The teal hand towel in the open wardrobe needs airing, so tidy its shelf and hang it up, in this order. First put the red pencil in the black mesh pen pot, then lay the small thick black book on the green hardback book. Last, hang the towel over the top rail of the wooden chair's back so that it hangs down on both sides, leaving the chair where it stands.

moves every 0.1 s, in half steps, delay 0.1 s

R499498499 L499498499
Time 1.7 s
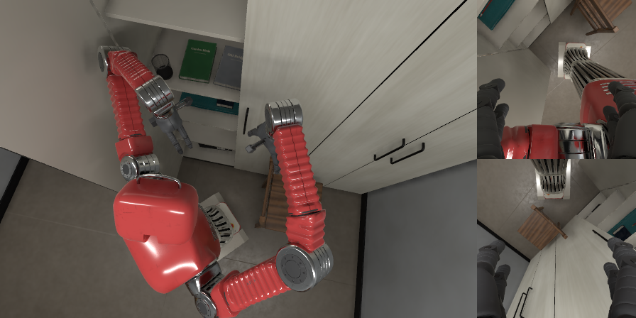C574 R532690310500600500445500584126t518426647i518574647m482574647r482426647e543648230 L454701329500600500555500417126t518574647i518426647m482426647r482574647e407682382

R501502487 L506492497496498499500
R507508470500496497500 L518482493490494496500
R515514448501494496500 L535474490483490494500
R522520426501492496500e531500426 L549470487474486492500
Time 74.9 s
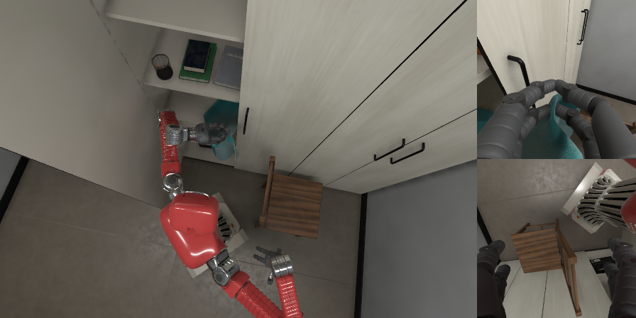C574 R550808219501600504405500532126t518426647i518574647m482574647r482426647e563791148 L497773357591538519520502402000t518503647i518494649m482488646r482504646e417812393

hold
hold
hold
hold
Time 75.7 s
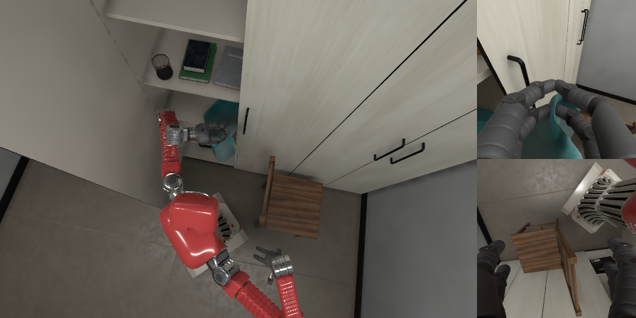C574 R550808219501600504405500532126t518426647i518574647m482574647r482426647e563791148 L497773357591538519520502402000t518503647i518494649m482488646r482504646e417812393

hold
hold
hold
hold
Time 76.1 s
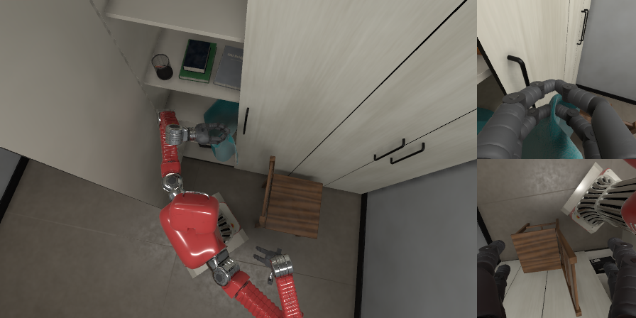C574 R550808219501600504405500532126t518426647i518574647m482574647r482426647e563791148 L497773357591538519520502402000t518503647i518494649m482488646r482504646e417812393

hold
hold
hold
hold
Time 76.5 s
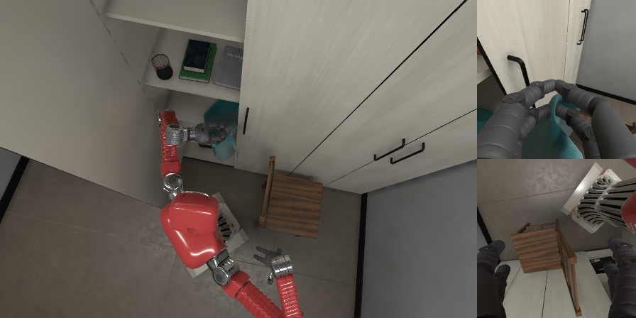C574 R550808219501600504405500532126t518426647i518574647m482574647r482426647e563791148 L497773357591538519520502402000t518503647i518494649m482488646r482504646e417812393

hold
hold
hold
hold
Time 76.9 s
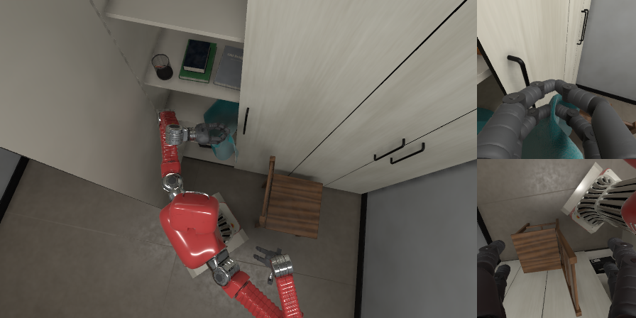C574 R550808219501600504405500532126t518426647i518574647m482574647r482426647e563791148 L497773357591538519520502402000t518503647i518494649m482488646r482504646e417812393

hold
hold
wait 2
L500478494
L501456490500502497500
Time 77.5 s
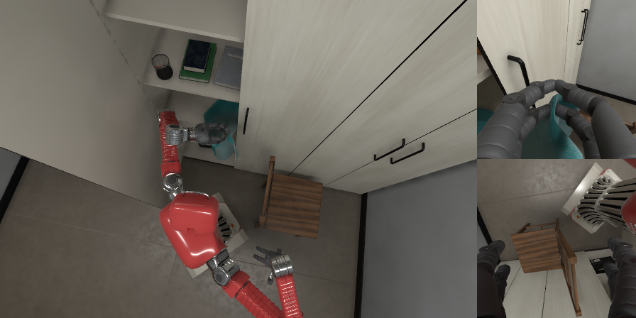C574 R550808219501600504405500532126t518426647i518574647m482574647r482426647e563791148 L497773357591538519520502402000t518503647i518494649m482488646r482504646e417812393

L503434483500502494500
L504416479500502494500e537432494
L504404476500502494500e520416489
L504398476501502493500e524418484
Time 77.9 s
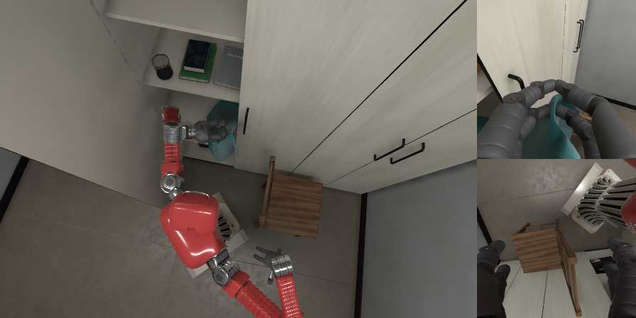C574 R550808219501600504405500532126t518426647i518574647m482574647r482426647e563791148 L498758353592535518519501402000t518503647i518494649m482488646r482504646e425802393

L504400479501502493500e523426483
L506400480500502492500e523426477
L506396477500502492500e525428474
L507398479501502493500e517428469
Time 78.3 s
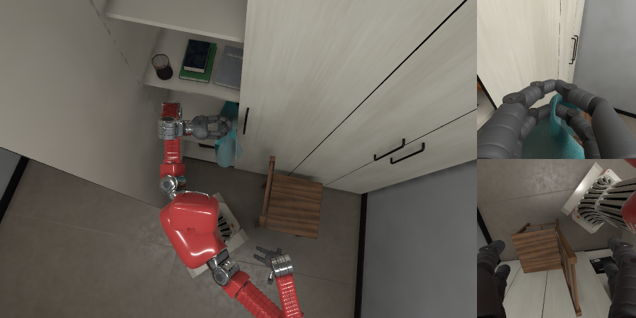C574 R550808219501600504405500532126t518426647i518574647m482574647r482426647e563791148 L499736349594531517517501401000t518503647i518494649m482488646r482504646e430784389

L508398480501500493500e515428465
L507396482503500491500e524432462
L510398482503500491500e529436459
L511398483503498491500e527438456
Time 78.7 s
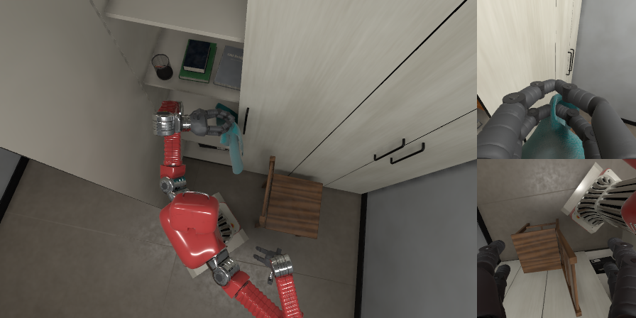C574 R550808219501600504405500532126t518426647i518574647m482574647r482426647e563791148 L501714344595526516516501401000t518503647i518494649m482488646r482504646e435768381

L511398483503498491500e524436450
L510398484501500493500e520440446
L510404484501500493500
L510416487503498491500
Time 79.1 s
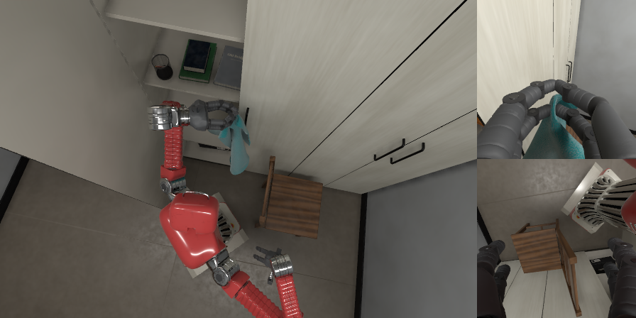C574 R550808219501600504405500532126t518426647i518574647m482574647r482426647e563791148 L504693341596522517517501401000t518503647i518494649m482488646r482504646e441754370

L507434490
L503454494501498496500
L501474499
hold
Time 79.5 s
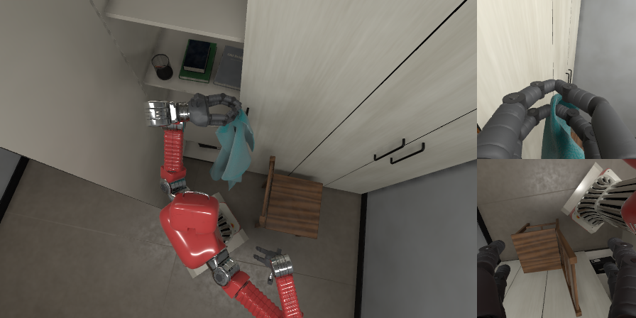C574 R550808219501600504405500532126t518426647i518574647m482574647r482426647e563791148 L506681340596519518518502402000t518503647i518494649m482488646r482504646e443745360

hold
hold
hold
hold
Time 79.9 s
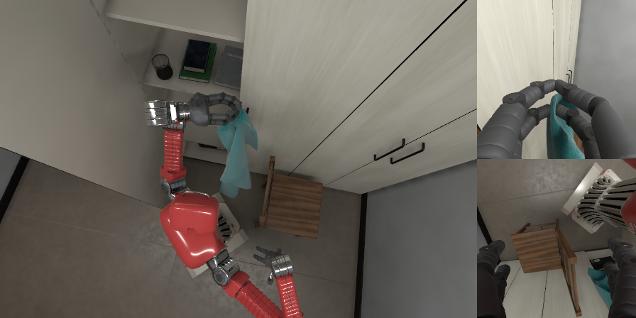C574 R550808219501600504405500532126t518426647i518574647m482574647r482426647e563791148 L506680340596519518518502402000t518503647i518494649m482488646r482504646e443745359

hold
hold
hold
hold
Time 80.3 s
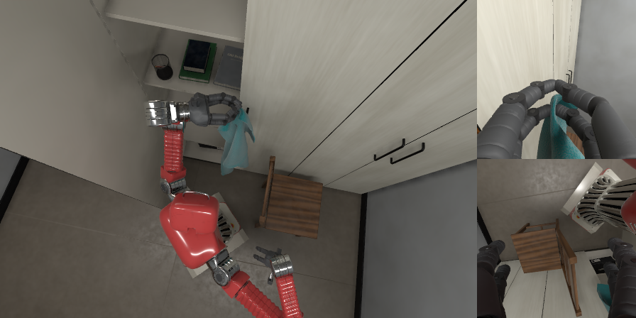C574 R550808219501600504405500532126t518426647i518574647m482574647r482426647e563791148 L506680340597519518518502402000t518503647i518494649m482488646r482504646e443745359

hold
hold
hold
hold
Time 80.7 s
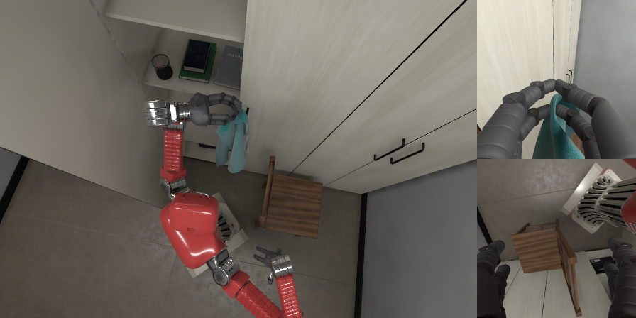C574 R550808219501600504405500532126t518426647i518574647m482574647r482426647e563791148 L506680340597519518518502402000t518503647i518494649m482488646r482504646e443745359

hold
hold
hold
hold
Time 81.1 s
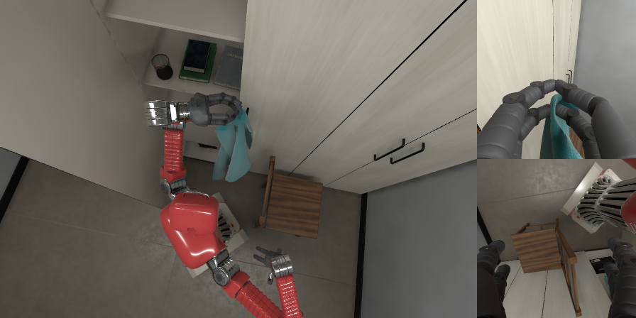C574 R550808219501600504405500532126t518426647i518574647m482574647r482426647e563791148 L506680340597519518518502402000t518503647i518494649m482488646r482504646e443745359

hold
hold
hold
hold
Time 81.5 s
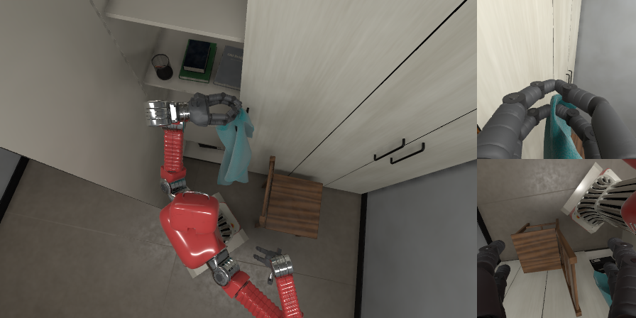C574 R550808219501600504405500532126t518426647i518574647m482574647r482426647e563791148 L506680340597519518518502402000t518503647i518494649m482488646r482504646e443745359

hold
hold
hold
hold
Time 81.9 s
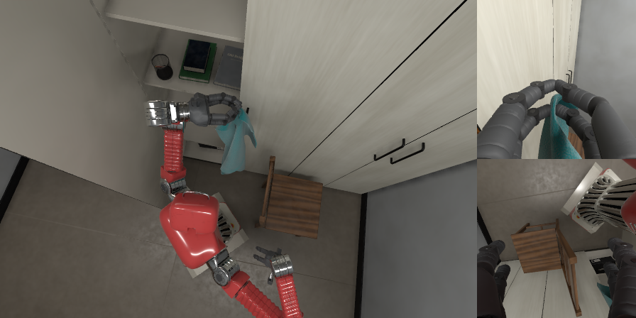C574 R550808219501600504405500532126t518426647i518574647m482574647r482426647e563791148 L506680340597519518518502402000t518503647i518494649m482488646r482504646e443745359

hold
hold
hold
hold
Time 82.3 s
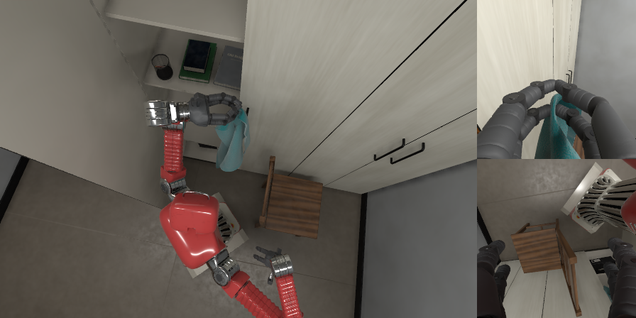C574 R550808219501600504405500532126t518426647i518574647m482574647r482426647e563791148 L506680340597519518518502402000t518503647i518494649m482488646r482504646e443745359

hold
hold
hold
hold
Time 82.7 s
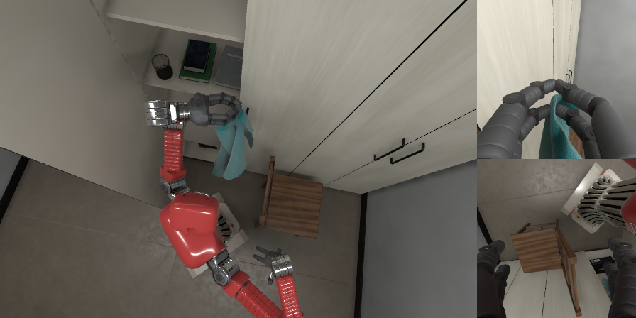C574 R550808219501600504405500532126t518426647i518574647m482574647r482426647e563791148 L506680340597519518518502402000t518503647i518494649m482488646r482504646e443745359

hold
hold
hold
hold
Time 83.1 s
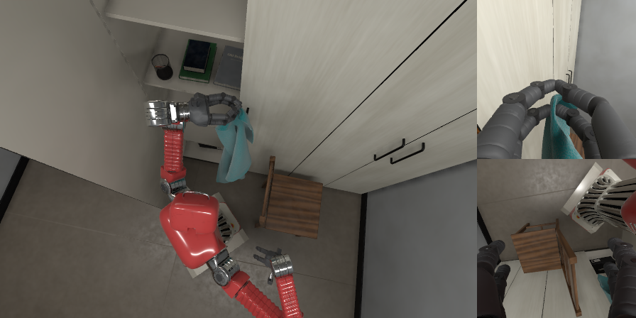C574 R550808219501600504405500532126t518426647i518574647m482574647r482426647e563791148 L506680340597519518518502402000t518503647i518494649m482488646r482504646e443745359

hold
hold
hold
hold
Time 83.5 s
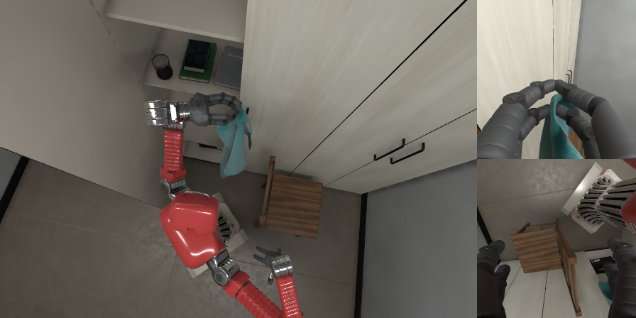C574 R550808219501600504405500532126t518426647i518574647m482574647r482426647e563791148 L506680340597519518518502402000t518503647i518494649m482488646r482504646e443745359

hold
hold
hold
hold
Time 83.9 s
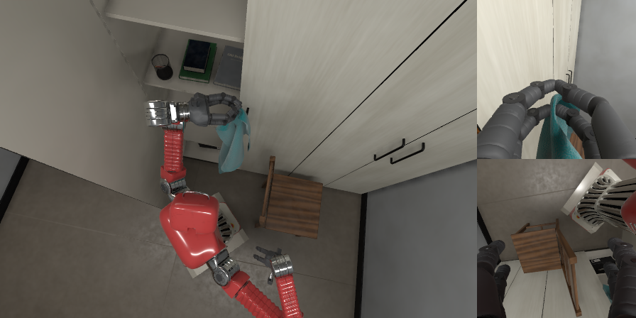C574 R550808219501600504405500532126t518426647i518574647m482574647r482426647e563791148 L506680340597519518518502402000t518503647i518494649m482488646r482504646e443745359

hold
hold
hold
hold
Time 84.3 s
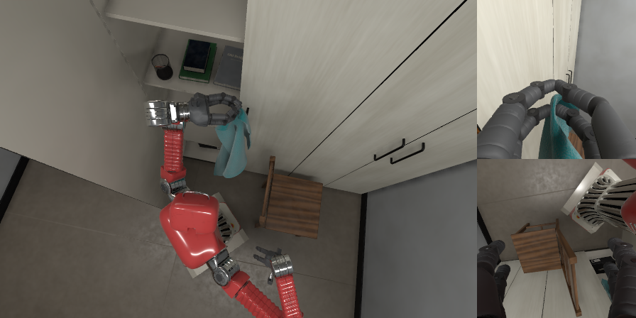C574 R550808219501600504405500532126t518426647i518574647m482574647r482426647e563791148 L506680340597519518518502402000t518503647i518494649m482488646r482504646e443745359

hold
hold
hold
hold
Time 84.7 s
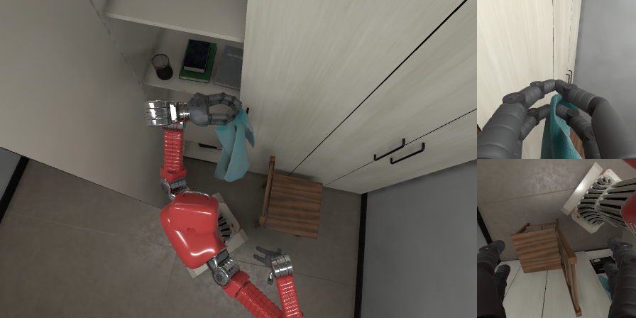C574 R550808219501600504405500532126t518426647i518574647m482574647r482426647e563791148 L506680340597519518518502402000t518503647i518494649m482488646r482504646e443745359

hold
hold
hold
hold
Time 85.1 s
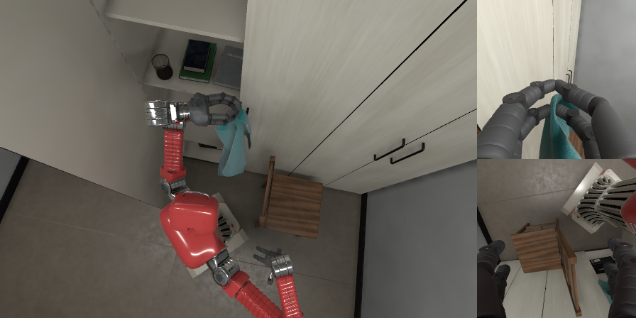C574 R550808219501600504405500532126t518426647i518574647m482574647r482426647e563791148 L506680340597519518518502402000t518503647i518494649m482488646r482504646e443745359

hold
hold
hold
hold
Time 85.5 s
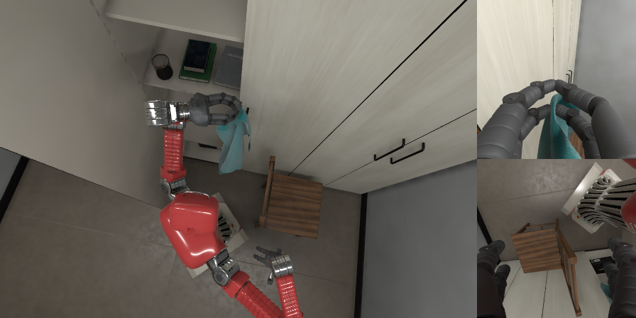C574 R550808219501600504405500532126t518426647i518574647m482574647r482426647e563791148 L506680340597519518518502402000t518503647i518494649m482488646r482504646e443745359

hold
hold
hold
hold
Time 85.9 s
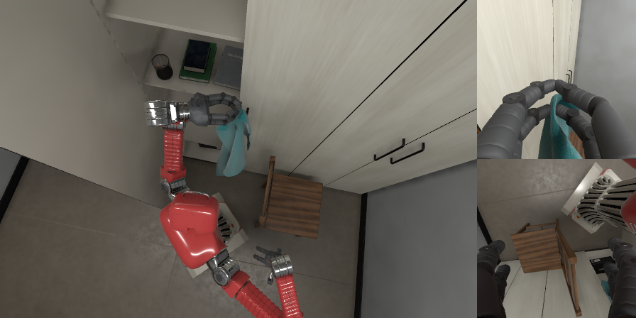C574 R550808219501600504405500532126t518426647i518574647m482574647r482426647e563791148 L506680340597519518518502402000t518503647i518494649m482488646r482504646e443745359

hold
hold
hold
hold
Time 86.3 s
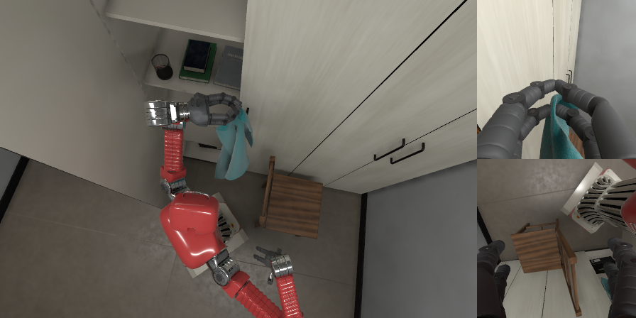C574 R550808219501600504405500532126t518426647i518574647m482574647r482426647e563791148 L506680340597519518518502402000t518503647i518494649m482488646r482504646e443745359

hold
hold
hold
hold
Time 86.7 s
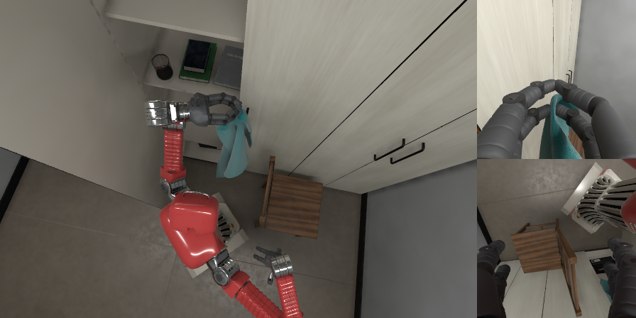C574 R550808219501600504405500532126t518426647i518574647m482574647r482426647e563791148 L506680340597519518518502402000t518503647i518494649m482488646r482504646e443745359

hold
hold
hold
hold
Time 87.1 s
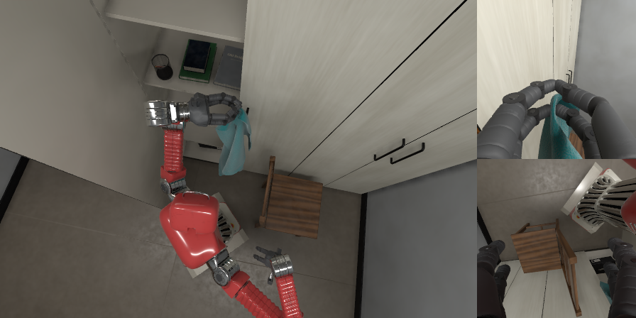C574 R550808219501600504405500532126t518426647i518574647m482574647r482426647e563791148 L506680340597519518518502402000t518503647i518494649m482488646r482504646e443745359

hold
hold
hold
hold
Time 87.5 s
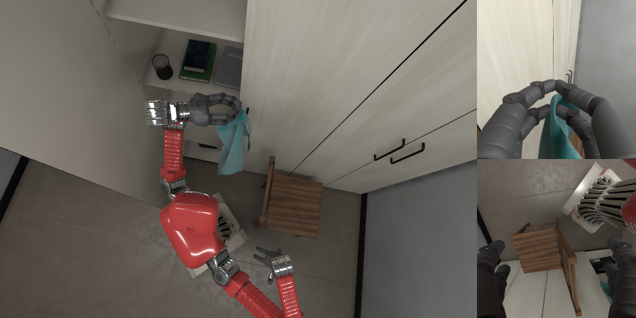C574 R550808219501600504405500532126t518426647i518574647m482574647r482426647e563791148 L506680340597519518518502402000t518503647i518494649m482488646r482504646e443745359

hold
hold
hold
hold
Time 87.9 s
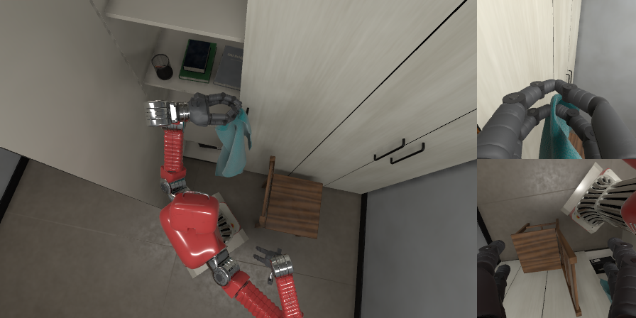C574 R550808219501600504405500532126t518426647i518574647m482574647r482426647e563791148 L506680340597519518518502402000t518503647i518494649m482488646r482504646e443745359

hold
hold
hold
hold
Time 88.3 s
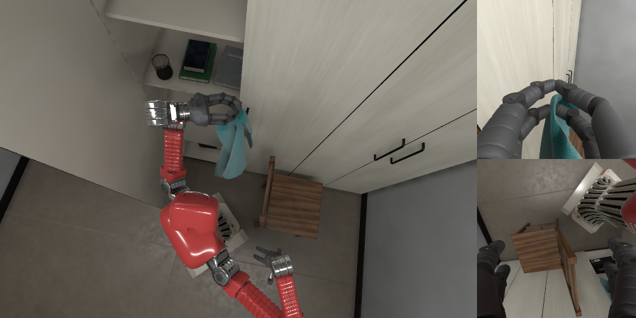C574 R550808219501600504405500532126t518426647i518574647m482574647r482426647e563791148 L506680340597519518518502402000t518503647i518494649m482488646r482504646e443745359

hold
hold
hold
hold
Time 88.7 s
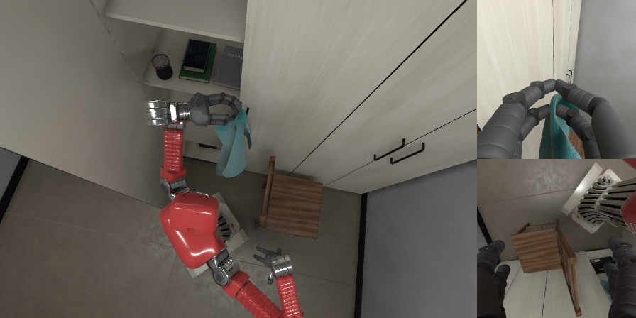C574 R550808219501600504405500532126t518426647i518574647m482574647r482426647e563791148 L506680340597519518518502402000t518503647i518494649m482488646r482504646e443745359

hold
hold
hold
hold
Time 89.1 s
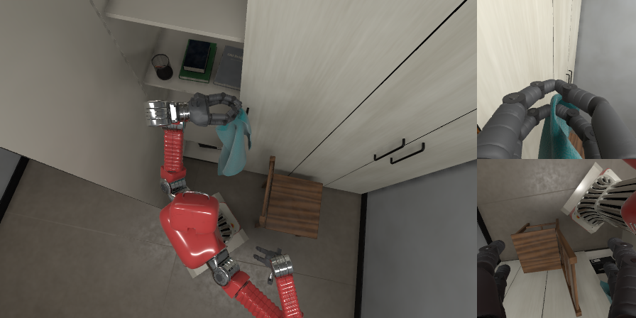C574 R550808219501600504405500532126t518426647i518574647m482574647r482426647e563791148 L506680340597519518518502402000t518503647i518494649m482488646r482504646e443745359

hold
hold
hold
hold
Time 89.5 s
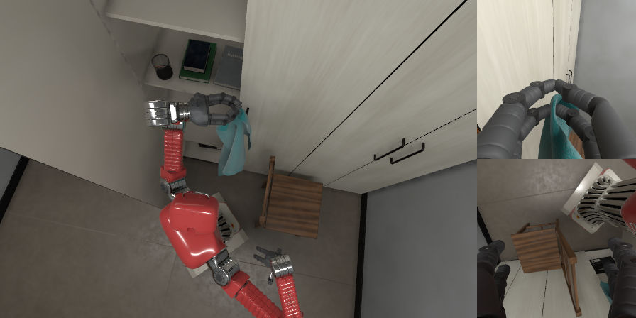C574 R550808219501600504405500532126t518426647i518574647m482574647r482426647e563791148 L506680340597519518518502402000t518503647i518494649m482488646r482504646e443745359

hold
hold
hold
hold
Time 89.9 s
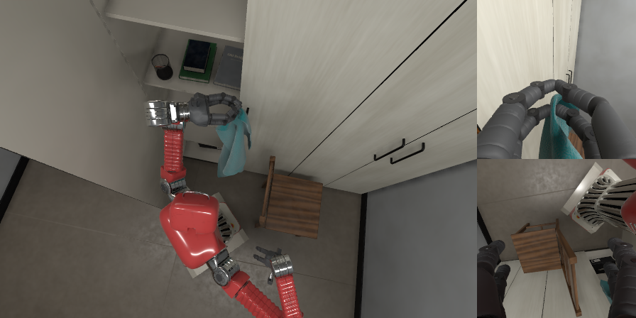C574 R550808219501600504405500532126t518426647i518574647m482574647r482426647e563791148 L506680340597519518518502402000t518503647i518494649m482488646r482504646e443745359

hold
hold
hold
hold
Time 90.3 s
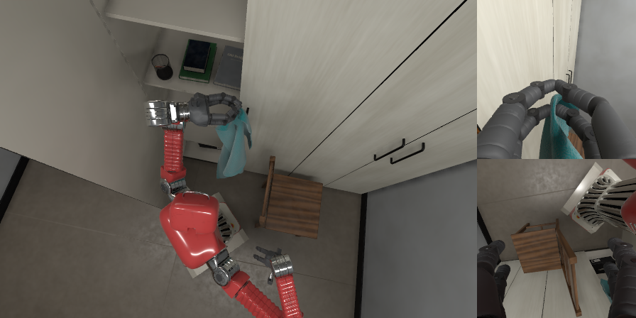C574 R550808219501600504405500532126t518426647i518574647m482574647r482426647e563791148 L506680340597519518518502402000t518503647i518494649m482488646r482504646e443745359

hold
hold
hold
hold
